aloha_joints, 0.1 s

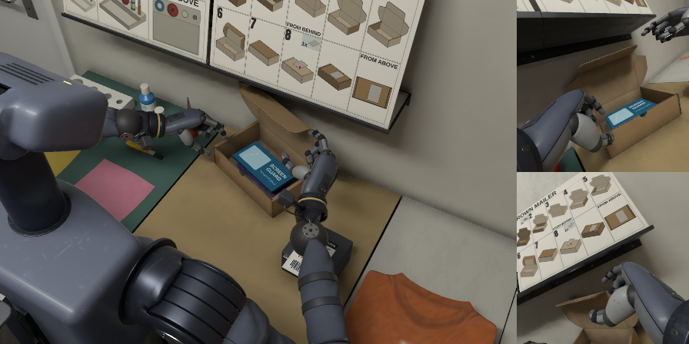R joints 9 38 -30 112 129 15 -32, 571 -125 241, 56 81 -18, 77 -44 45, 39, tips 15 10 125, 15 85 125, 6 43 74, -10 40 66, -21 39 59. L joints 58 50 -90 90 51 6 36, 594 118 103, 26 -56 -79, -75 41 -53, 24, tips 14 -20 124, 15 -74 126, 7 -43 75, -10 -40 66, -21 -39 60. Torso joints 748. Base. Camera -189 -482 1135, 56 34 -76, 50 -87 -2
[1.013, 0.873, -1.567, 1.575, 0.892, 0.099, 0.621, 0.25, 0.014, -0.020, 0.124, 0.015, -0.074, 0.126, 0.007, -0.043, 0.075, -0.010, -0.040, 0.066, -0.021, -0.039, 0.060, 0.165, 0.659, -0.528, 1.953, 2.253, 0.254, -0.555, 0.41, 0.015, 0.010, 0.125, 0.015, 0.085, 0.125, 0.006, 0.043, 0.074, -0.010, 0.040, 0.066, -0.021, 0.039, 0.059, 0.748, 0.000, 0.000, 0.000]

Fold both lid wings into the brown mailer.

[1.034, 0.858, -1.569, 1.588, 0.851, -0.002, 0.579, 0.25, 0.015, -0.020, 0.124, 0.015, -0.074, 0.125, 0.007, -0.043, 0.074, -0.010, -0.040, 0.066, -0.021, -0.039, 0.060, 0.138, 0.628, -0.543, 1.970, 2.288, 0.396, -0.561, 0.49, 0.015, 0.004, 0.125, 0.015, 0.089, 0.125, 0.006, 0.043, 0.074, -0.010, 0.040, 0.066, -0.021, 0.040, 0.059, 0.748, 0.000, 0.000, 0.000]
